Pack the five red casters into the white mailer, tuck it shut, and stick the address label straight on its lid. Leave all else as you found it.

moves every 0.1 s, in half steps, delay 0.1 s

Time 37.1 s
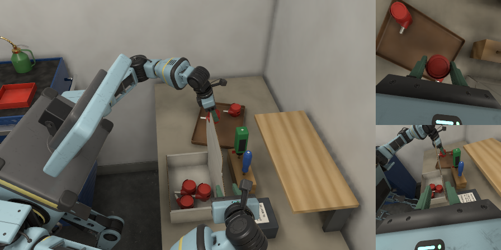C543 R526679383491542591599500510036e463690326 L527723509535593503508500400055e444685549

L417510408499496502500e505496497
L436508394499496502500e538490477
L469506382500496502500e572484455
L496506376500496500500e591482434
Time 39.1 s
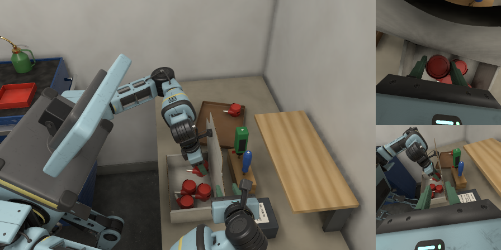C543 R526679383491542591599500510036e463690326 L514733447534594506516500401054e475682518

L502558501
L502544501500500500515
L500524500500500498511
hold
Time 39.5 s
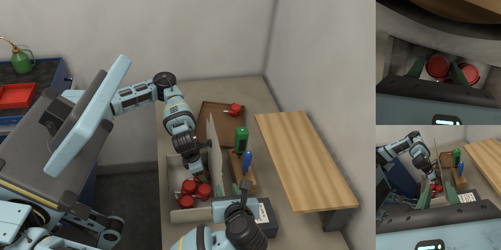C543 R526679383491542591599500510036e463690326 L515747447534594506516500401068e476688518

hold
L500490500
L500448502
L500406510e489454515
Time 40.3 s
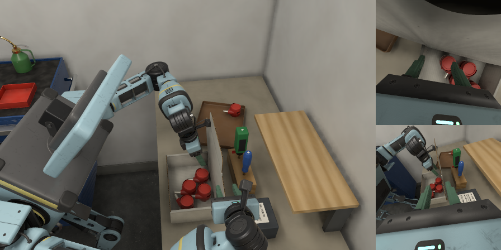C543 R526679383491541591599500510036e463690326 L512729460534594505515500401066e469681527

L479502624500502500500
L488500624500502500500
L508500621500504500500
L531502618e432510542
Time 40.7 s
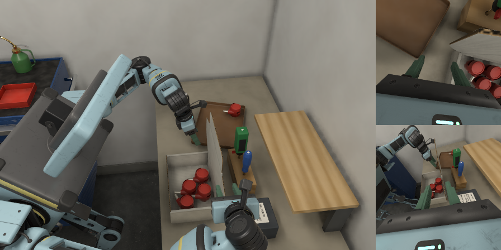C543 R526679383491542591599500510036e463690326 L508729486535594504513499401066e449685546

L555504613502502501500e458504524
L571502605502502500514e483502508
L581502594500502500500e507502496
L586500587500502500500e522498489
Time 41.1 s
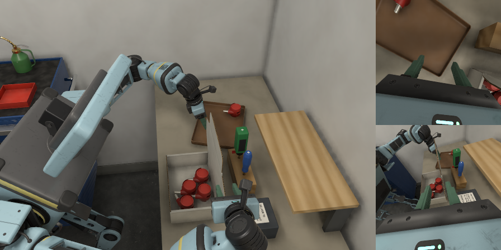C543 R526679383491542591599500510036e463690326 L521729510534594503510500401075e439686552

L588500586e533494484
L590502588502502500500
L589500584501504498500
L585498577
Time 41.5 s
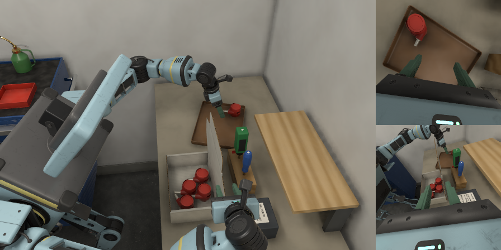C543 R526679383491542590599500510036e463690326 L540730530534594503508500400080e445686549

L578498570
L570500562502502500500
L554500547
L535500529
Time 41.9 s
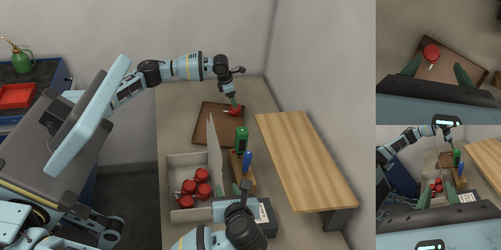C543 R526679383491542590599500510036e463690326 L555730545534594502506500400080e458685540

L520498516
L514498507
L509498504
hold
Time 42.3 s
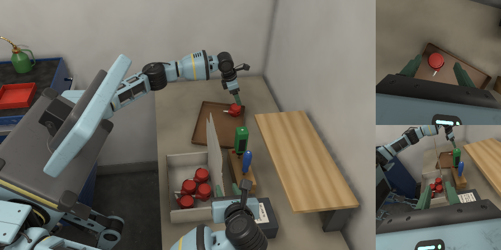C543 R526679383491542590599500510036e463690326 L559729549534594502506500400080e464685534

L500500500
hold
L500502500
L500530500
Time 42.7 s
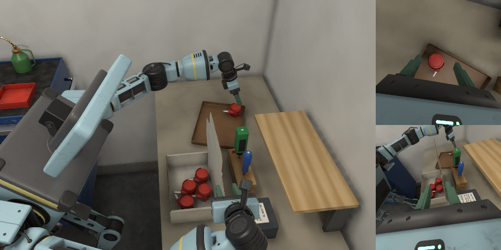C543 R526679383491542591599500510036e463690326 L559729549534594502507500400080e465685533

L500568502
L500584502e495528503
L500576502500500500460
L500546500
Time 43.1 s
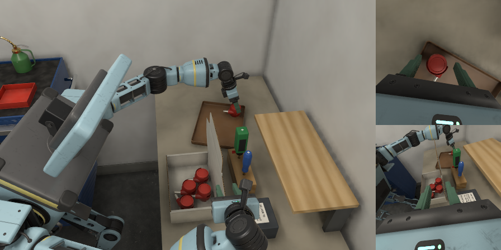C543 R526679383491542590599500510036e463690326 L559743549534594503507500400080e464690534

L500520500
hold
L498500500
hold
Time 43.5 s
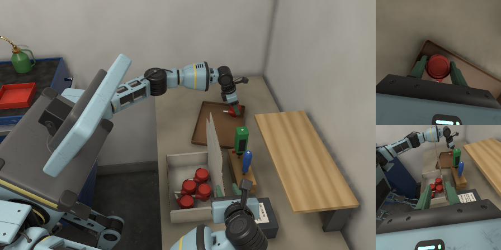C543 R526679383491542591599500510036e463690326 L559747549534594503507500400054e465692533

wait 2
L500498500
L502462500
L501410498
L486386485500502500500
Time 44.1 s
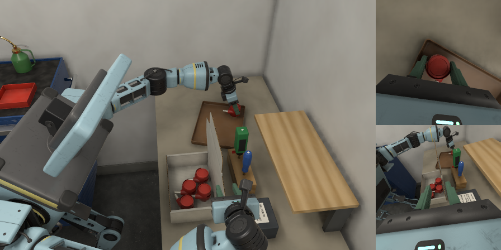C543 R526679383491542590599500510036e463690326 L559745549534594503507500400054e464691534

L464394467500506500500
L446432453498510500500e446474550
L434472444498514500500
L427498433498516500500
